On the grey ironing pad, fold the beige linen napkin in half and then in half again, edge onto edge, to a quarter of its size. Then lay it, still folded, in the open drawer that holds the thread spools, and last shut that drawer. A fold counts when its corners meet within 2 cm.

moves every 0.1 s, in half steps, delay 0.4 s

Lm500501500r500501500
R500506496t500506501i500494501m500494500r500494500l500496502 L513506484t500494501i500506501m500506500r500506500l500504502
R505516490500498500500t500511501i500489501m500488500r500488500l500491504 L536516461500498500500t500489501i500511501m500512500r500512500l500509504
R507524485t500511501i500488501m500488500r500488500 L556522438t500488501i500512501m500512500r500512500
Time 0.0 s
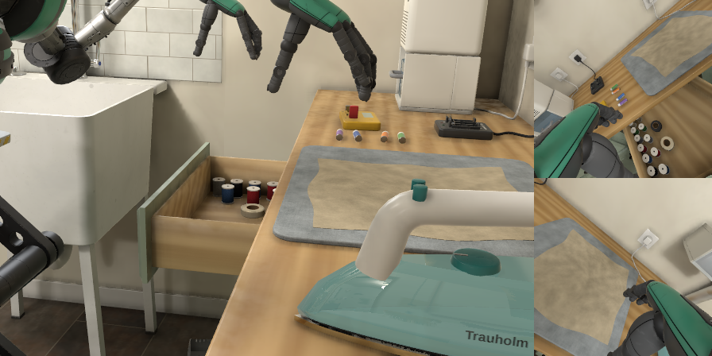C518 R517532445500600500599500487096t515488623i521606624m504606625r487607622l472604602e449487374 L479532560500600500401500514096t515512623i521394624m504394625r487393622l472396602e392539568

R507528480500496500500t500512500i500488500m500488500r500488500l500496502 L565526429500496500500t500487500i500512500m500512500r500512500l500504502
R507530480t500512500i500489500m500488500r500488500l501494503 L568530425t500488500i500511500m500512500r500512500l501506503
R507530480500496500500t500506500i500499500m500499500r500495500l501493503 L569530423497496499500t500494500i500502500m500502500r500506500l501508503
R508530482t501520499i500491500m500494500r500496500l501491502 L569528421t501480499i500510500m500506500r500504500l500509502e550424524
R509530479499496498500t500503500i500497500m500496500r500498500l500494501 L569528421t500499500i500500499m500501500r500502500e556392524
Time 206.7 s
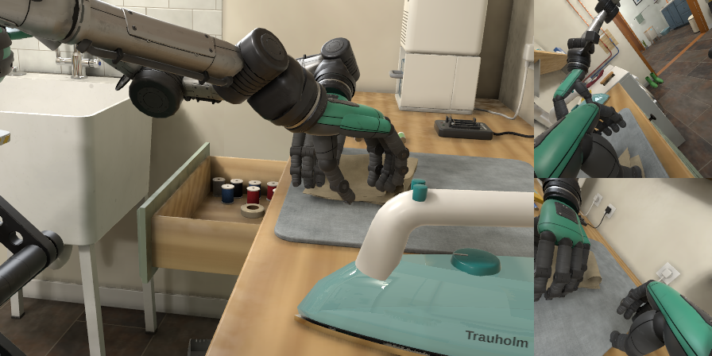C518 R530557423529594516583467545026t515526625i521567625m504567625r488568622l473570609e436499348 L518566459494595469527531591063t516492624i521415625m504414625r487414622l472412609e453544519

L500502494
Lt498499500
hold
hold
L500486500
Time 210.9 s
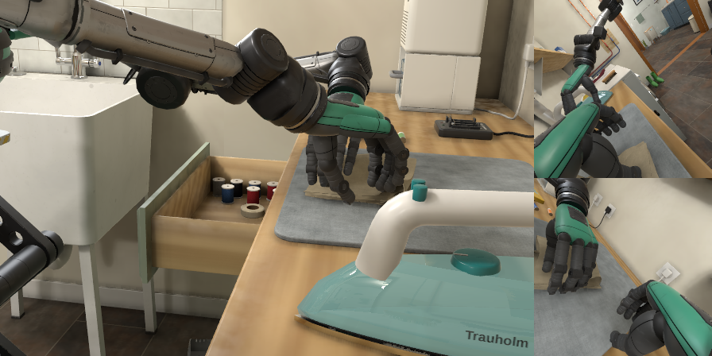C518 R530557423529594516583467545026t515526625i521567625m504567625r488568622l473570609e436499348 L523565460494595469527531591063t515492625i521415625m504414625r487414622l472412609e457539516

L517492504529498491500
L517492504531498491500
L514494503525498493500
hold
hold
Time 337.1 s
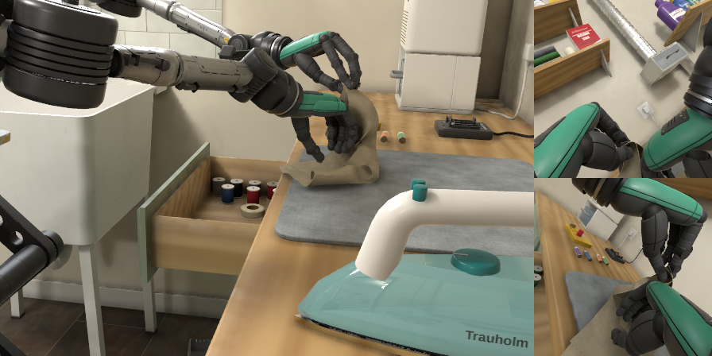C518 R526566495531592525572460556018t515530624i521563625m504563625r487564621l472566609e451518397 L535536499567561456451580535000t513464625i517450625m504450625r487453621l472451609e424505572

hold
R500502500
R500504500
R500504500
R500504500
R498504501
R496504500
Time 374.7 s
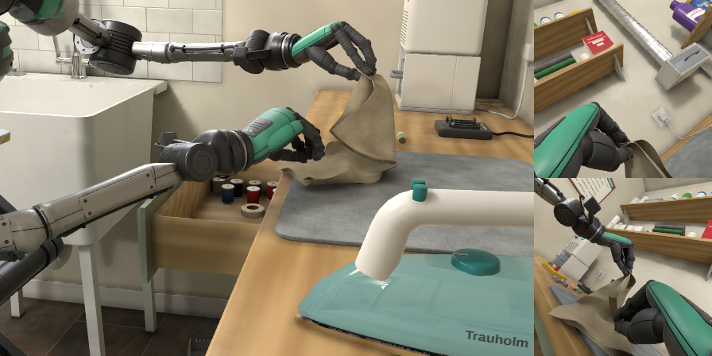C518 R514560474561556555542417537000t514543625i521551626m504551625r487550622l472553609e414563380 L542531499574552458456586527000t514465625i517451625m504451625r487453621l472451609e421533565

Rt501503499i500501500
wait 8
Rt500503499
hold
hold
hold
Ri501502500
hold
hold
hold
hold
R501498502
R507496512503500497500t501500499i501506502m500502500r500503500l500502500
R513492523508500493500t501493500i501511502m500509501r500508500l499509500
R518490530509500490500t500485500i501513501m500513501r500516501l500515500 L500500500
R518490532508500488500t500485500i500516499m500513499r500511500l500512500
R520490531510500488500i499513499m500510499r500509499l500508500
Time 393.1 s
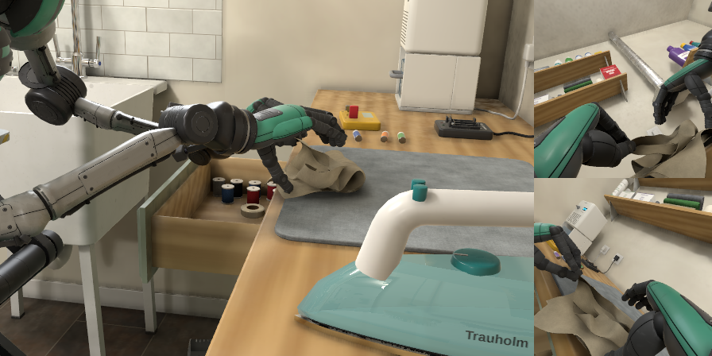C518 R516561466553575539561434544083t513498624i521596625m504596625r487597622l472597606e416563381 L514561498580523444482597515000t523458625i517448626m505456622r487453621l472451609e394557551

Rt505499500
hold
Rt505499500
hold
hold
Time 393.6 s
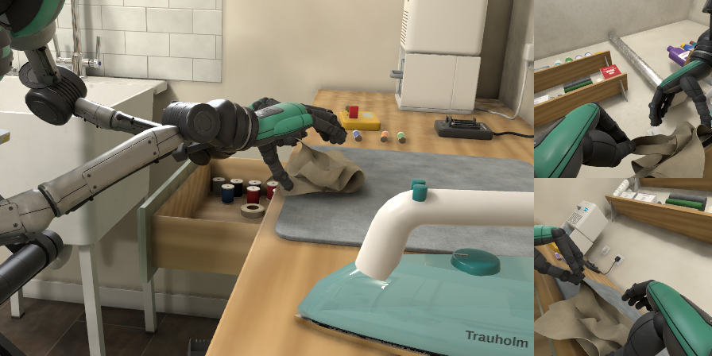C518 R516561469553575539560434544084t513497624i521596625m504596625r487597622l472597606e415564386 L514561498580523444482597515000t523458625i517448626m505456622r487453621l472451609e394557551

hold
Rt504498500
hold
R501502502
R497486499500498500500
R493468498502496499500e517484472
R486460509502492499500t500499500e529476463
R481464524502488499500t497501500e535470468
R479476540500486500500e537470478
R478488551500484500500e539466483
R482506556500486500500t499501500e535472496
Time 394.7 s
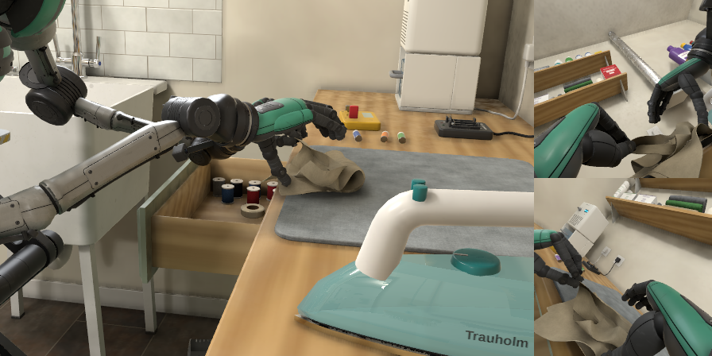C518 R516558469553575540560434545084t519496624i521596625m504596625r487597622l472597606e416563384 L514561499580523444482597515000t523458625i517448626m505456622r487453621l472451609e394557551

R490518553502490499500e528480507
R499526548502492499500e523486515
R506532538500494500500e516490520
R513530523
R514526510
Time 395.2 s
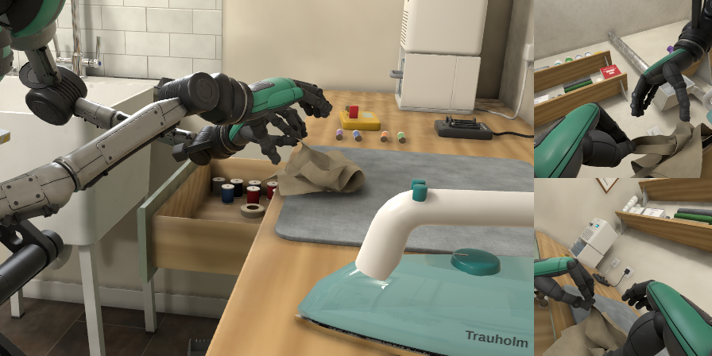C518 R511554478548575545555434551084t516497624i521596625m504596625r487597622l472597606e426555379 L514561498580523444482597515000t523458625i517448626m505456622r487453621l472451609e394557551

R511516502
hold
hold
hold
hold
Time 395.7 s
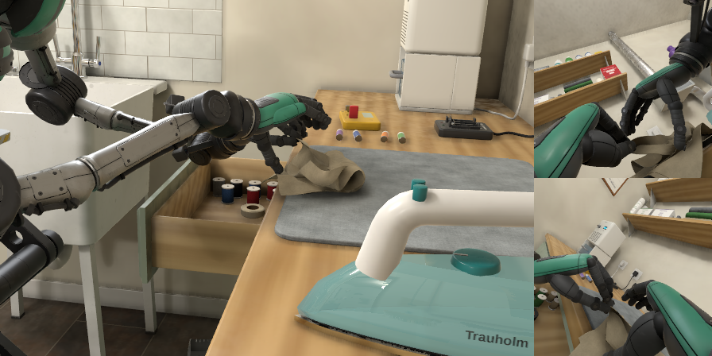C518 R512561488546575548552434554083t515498624i521596625m504596625r487597622l472597606e429553383 L514561499580523444482597515000t523458625i517448626m505456622r487453621l472451609e394557551

R500502500
R500508500
R502510499
R500508500
R502508499
hold
R503506501t499498500
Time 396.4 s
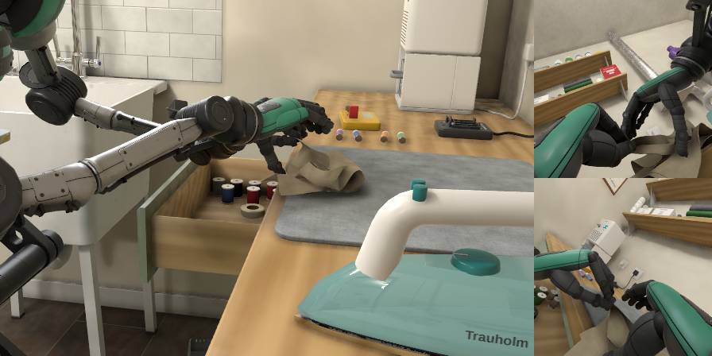C518 R513563488546575548552434554083t515498624i521596625m504596625r487597622l472597606e429553383 L514561498580523444482597515000t523458625i517448626m505456622r487453621l472451609e394557551

R507504506
R511504511t499497500
R513506512
R513506512
R513508512
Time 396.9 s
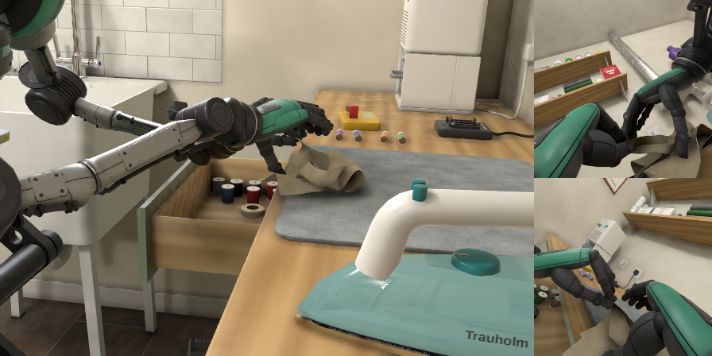C518 R513563488546575548552434554082t515499625i521596625m504596625r487597622l472597606e429553383 L514561498580523444482597515000t523458625i517448626m505456622r487453621l472451609e394557551

R513506512
R513506512t498500499
R512506510t498501499
Rt498503500
hold
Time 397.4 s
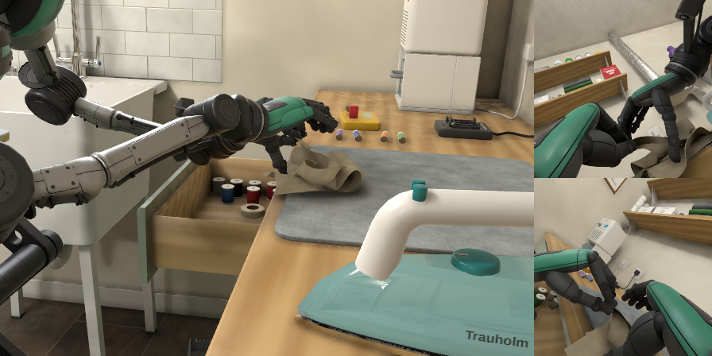C518 R515563490545575548553434554084t516497625i521596625m504596625r487597622l472597606e431552386 L514561498580523444482597515000t523458625i517448626m505456622r487453621l472451609e394557551

R502506499502500499500t498502500
Rt498502500
R504504499
hold
Rt499501501
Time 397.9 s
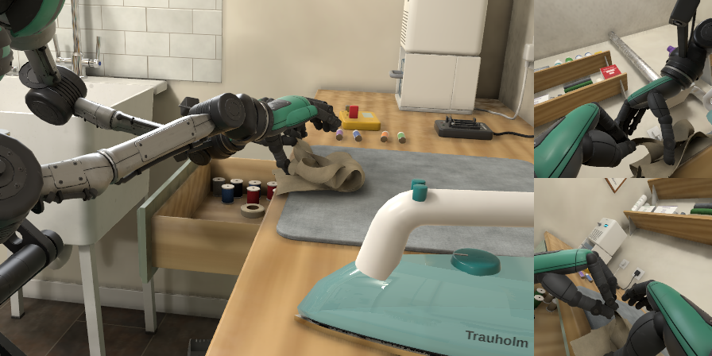C518 R516563492545575548552434554084t515497624i521596625m504596625r487597622l472597606e432551388 L514561498580523444482597515000t523458625i517448626m505456622r487453621l472451609e394557551

R502504499
hold
R501500497
R498486494t499500500
R493470488
R485460478t500499499
R481464467500502500500
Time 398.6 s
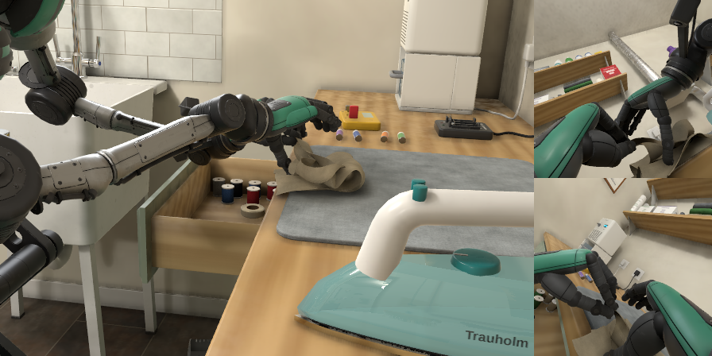C518 R516563492545575548553434553082t515498625i521596625m504596625r487597622l472597606e432551388 L514561498580523444482597515000t523458625i517448626m505456622r487453621l472451609e394557551

R478472459500504500500t501499500
R476482453500504500500
R475488452502504499500
R477492455501502497500
R480498458503500497500
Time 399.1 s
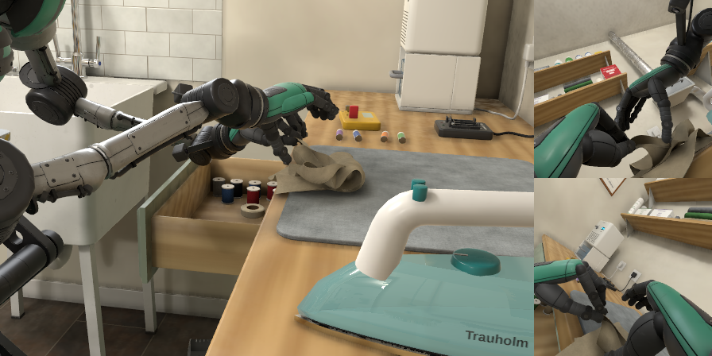C518 R515557489546575548552434553082t514499624i521596625m504596625r487597622l472597606e432550383 L514561499580523444482597515000t522457624i517449625m505457622r487453621l472451609e394557551

R485502467503500497500 L504494499
R493504481 L512480498504500505500
R498500494 L521468494505500509500
L528460494508500510500
L529458493509500512500
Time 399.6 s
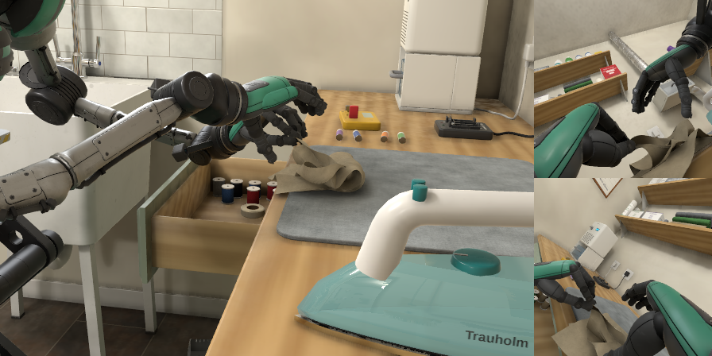C518 R508553476548573548553432551083t515498625i521596625m504596625r487597622l472597606e426553372 L514561498580523444482597515000t522457624i517449625m505457622r487453621l472451609e394557551

L529456493509500512500
L531458491506500511500
L531460492506498511500
L533462492509498512500
L535462491509498512500
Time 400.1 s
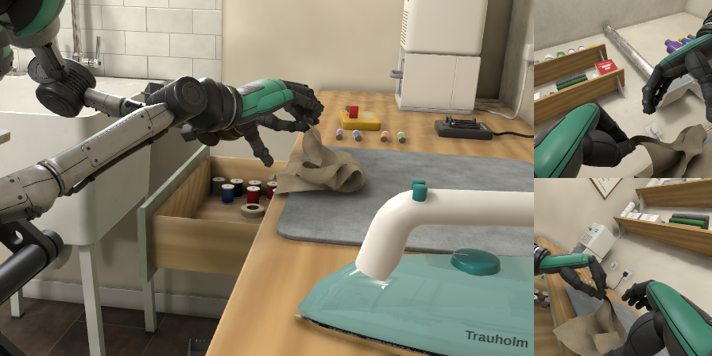C518 R507553474549573548553431550083t515498625i521596625m504596625r487597622l472597606e424553370 L519553497578531445475595520000t522457624i517448626m505457622r487453621l472451609e398553556

L536464489508500510500
L538466488508498510500
L539470490508498510500
L541472489505498507500t496481491
L538476488504498505500
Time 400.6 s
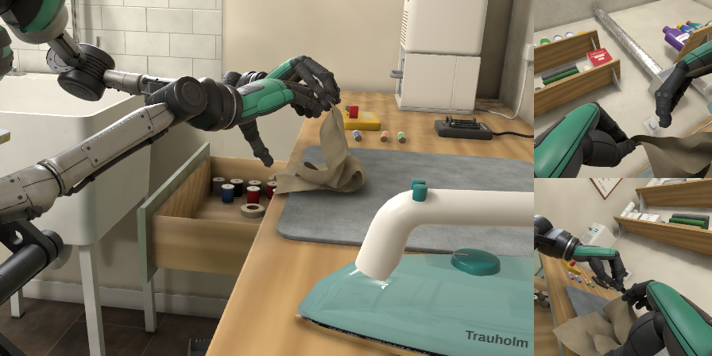C518 R507553474549573548553431550083t515498625i521596625m504596625r487597622l472597606e424553370 L528543496575543449466590526000t522457624i517448626m505457622r487453621l472451609e408545561

L534482487
L526486490501498504500
hold
hold
L498500501
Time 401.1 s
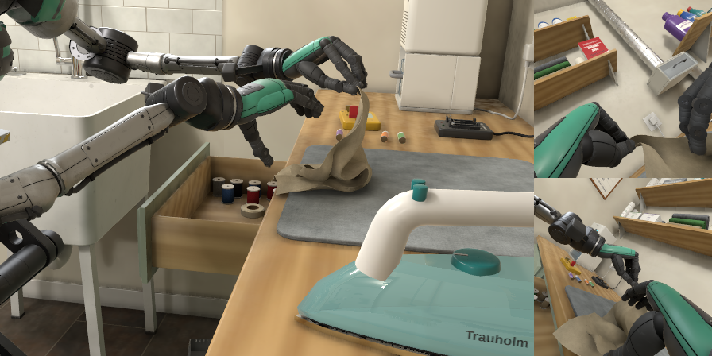C518 R507553474549573548553431550083t515498625i521596625m504596625r487597622l472597606e424553370 L538536493572550453459586529000t522457624i517448626m505457622r487453621l472451609e420537563

hold
hold
R500500500
hold
hold
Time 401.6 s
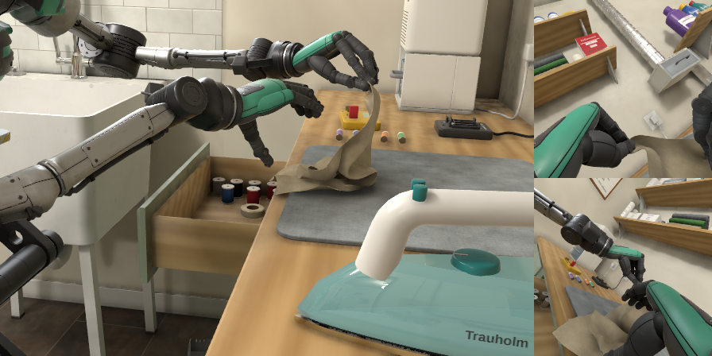C518 R507553474549573548553431550083t515498625i521596625m504596625r487597622l472597606e424553370 L542534492572552454457585529000t522457624i517448626m505457622r487453621l472451609e424535563

R499502509t500502500i500496500m500497500r500498500l500499501
R499504520t500507500i500490500m500492500r500492500l500494502
R500506528500498500500t500511500i500487500m500488500r500489500l500489503
R500508530t500510500i500487500m500488500r500489500l500488502
R502508529t500510500i500487500m500488500r500488500l500491500
R504510528500498500500t500510500i500488500m500488500r500488500l500494499
R509510529t500509500i500495500m500490500r500488500l500493499
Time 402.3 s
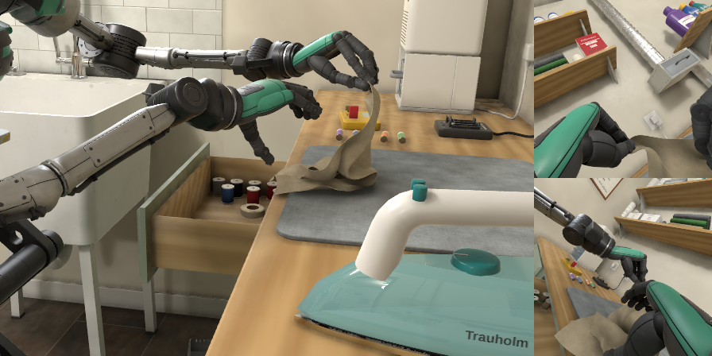C518 R507554476549573548553431550072t515502625i521588625m504590625r487591622l473591609e424554372 L542534492572552454457585529000t522457624i517448626m505457622r487453621l472451609e424535563

R512510527t500509500i500496500m500495500r500495500l500498499
R514514525500498500500t500501500m500499500r500497500l500495500
R514514525t501507498i500494499m500497499l500497500
R514512525t500503500i500499500m500499500
R515512524t500507499i500498500m500498500
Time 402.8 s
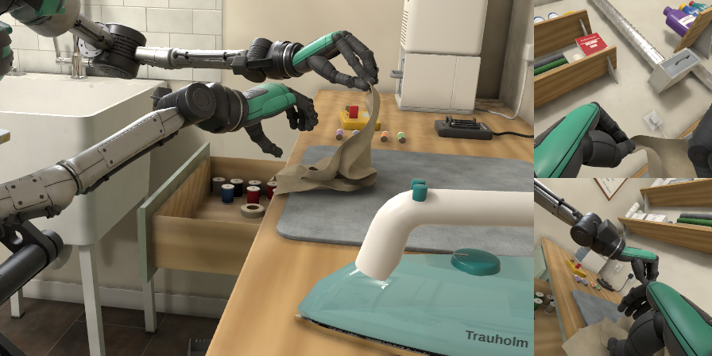C518 R509557484548573549552431551039t515518625i521572625m504572625r487572622l473576609e426555379 L542534492572552454457585529000t522457624i517448626m505457622r487453621l472451609e424535563

R517512522t500500501i500502501m500500501
R517514522500498500500t500499500
R517516517
R516516515
R513516512
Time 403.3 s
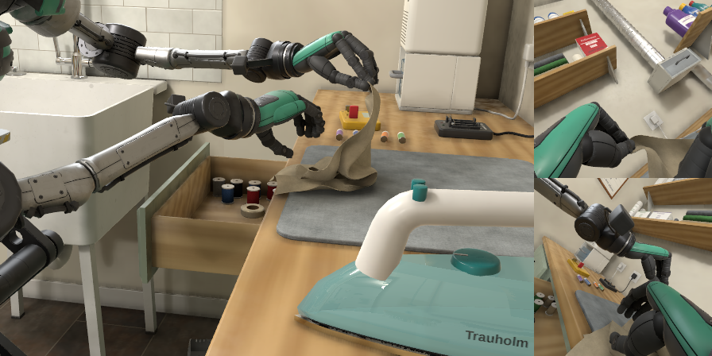C518 R513560491547573550551431552028t515525624i521568625m504569625r487571622l473572609e428555386 L542534492572552454457585529000t522457624i517448626m505457622r487453621l472451609e424535563

R512512510
hold
hold
hold
hold
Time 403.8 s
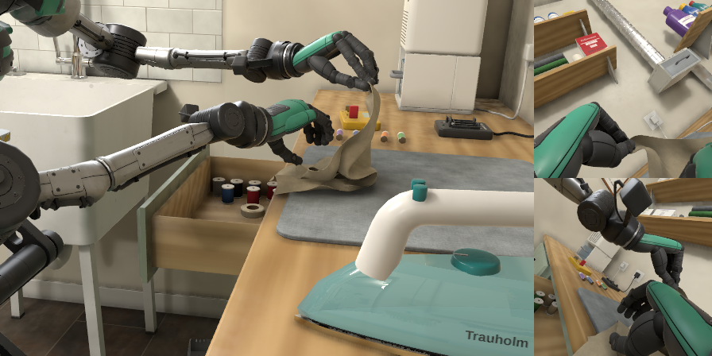C518 R517564495547573550551431552031t515524624i521569626m504570626r487571622l473572609e430553391 L542534492572552454457585529000t522457624i517448626m505457622r487453621l472451609e424535563

R503502501
R506506504
R506508504
hold
R500506500
hold
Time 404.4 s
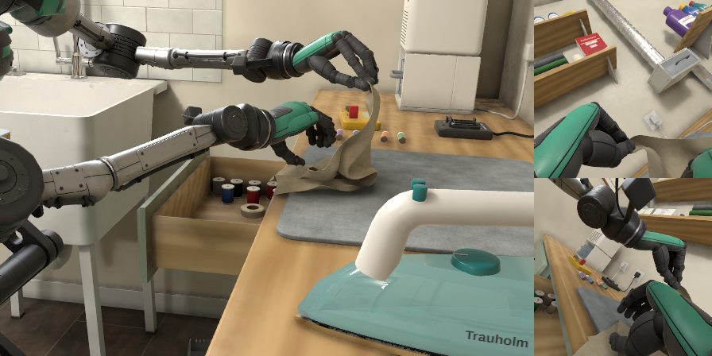C518 R518565495547573550551431552031t515523624i521569626m504570626r487571622l473572609e431553392 L542534492572552454457585529000t522457624i517448626m505457622r487453621l472451609e424535563

R504504500
R510504503t500497501
R512504504
R515504505t499496501
R515504505
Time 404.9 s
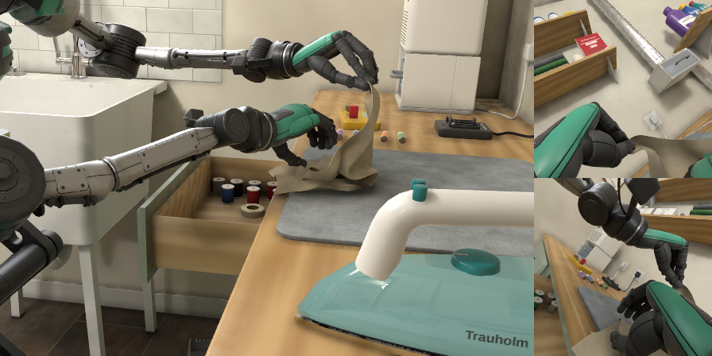C518 R518566496547573550551431552029t515526624i521569626m504570626r487571622l473572609e431553393 L541534492572552454457585529000t522457624i517448626m505457622r487453621l472451609e424535563

R514504503
R514504503t498495501
R516504503
R516504503t498494501
R516506503
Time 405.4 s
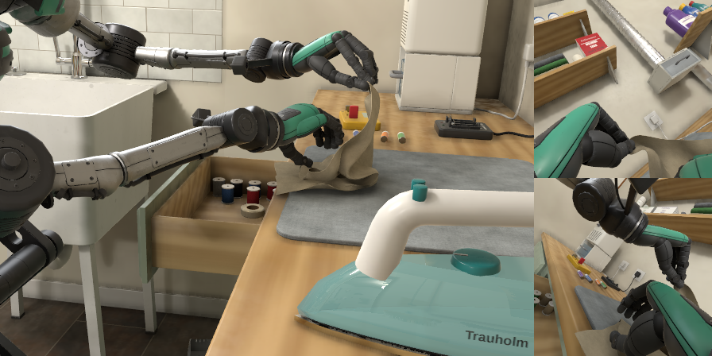C518 R521566497547573550551431552029t516526624i521569626m504570626r487571622l473572609e433551394 L541534492572552454457585529000t522457624i517448626m505457622r487453621l472451609e424535563

R513506501t498494501
hold
hold
R502506499t497494501
hold
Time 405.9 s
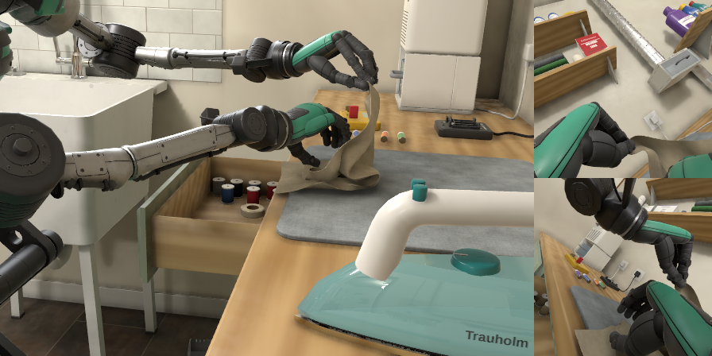C518 R525566498547573550551431552029t516525624i521569626m504570626r487571622l473572609e436548396 L541534492572552454457585529000t522457624i517448626m505457622r487453621l472451609e424535563

Rt497493501
R499498498
R496484495t497493500
R486472486t498494500
R474466478501502497500t500498500
R465470470t502504500
R462474467500502500500t502505500
R463476465t501504499
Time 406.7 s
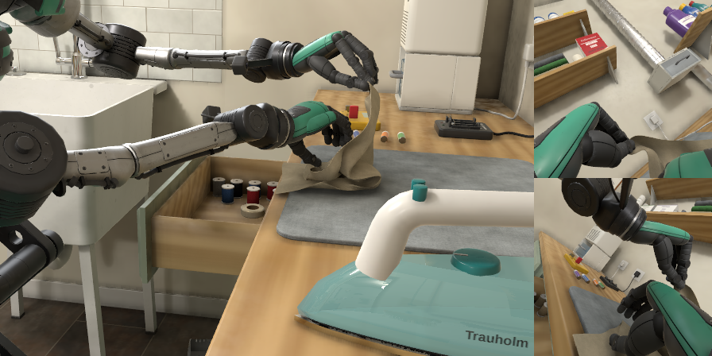C518 R525564497547573550551432552034t514521625i521569626m504570626r487571622l473572609e436547396 L542534492572552454457585529000t522457624i517448626m505457622r487453621l472451609e424535563

R464482462500502500500
R469486458500502500500
R470490456500502500500
R472492453500502500500
R474494452500504500500
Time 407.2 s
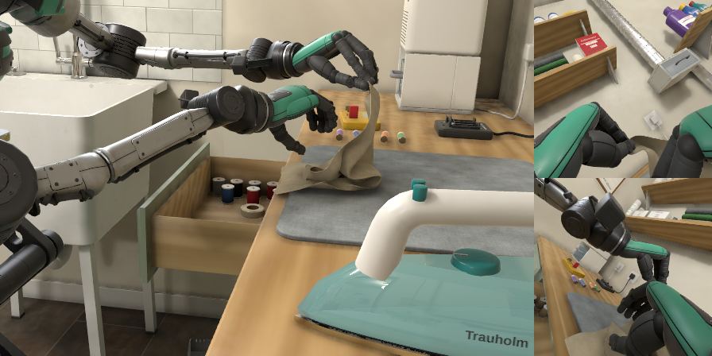C518 R517558491548572549551431551032t514522625i521570626m504570626r487571622l473572609e431552386 L541534492572552454457586529000t522457624i517448626m505457622r487453621l472451609e424535563

R477494457
R480496463500502500500
R484498474
hold
R499498498
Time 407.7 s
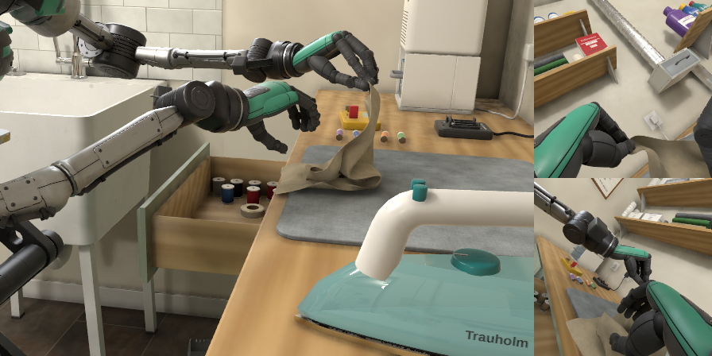C518 R509555478550572548552431550031t515523624i521570626m504570626r487571622l473572609e424555376 L542534492572552454457585529000t522457624i517448626m505457622r487453621l472451609e424535563

hold
hold
R513494500497500503500t500495500i500506499m500506499r500505500l500506500
R526488496496498506500t500489500i500511499m500511499r500511500l500511500e530476500
R535484496494496507500t500485500i500516500m500516500r500513500l500515500
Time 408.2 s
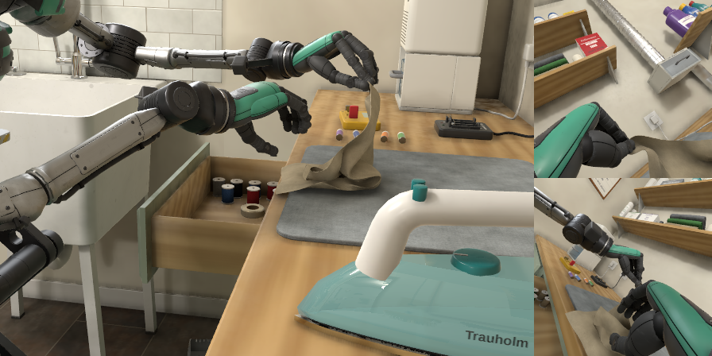C518 R506554472550572548553431549031t515523624i521570626m504570626r487571622l473572609e421556370 L542534492572552454457585529000t522457624i517448626m505457622r487453621l472451609e424535563

R537484497494494507500t500484500i500515500m500515500r500515500l500512499
R538484499494494507500i500510500e550444490
R540484498494496507500l500504499e551436487
R539490496495498504500l500502500e543438490
R539498496499498503500l500502500e535448496
